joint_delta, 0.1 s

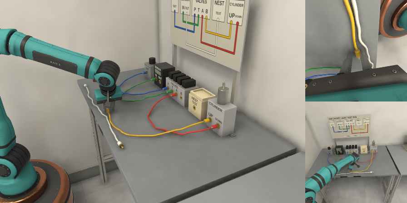R joints 29 -4 114 23 81 -120, 539 -164 22, 3 42 -91, -100 8 0, 26. Camera 309 -1165 558, 37 81 -45, 90 -43 -4

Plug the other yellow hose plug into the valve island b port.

R503501504500495495500
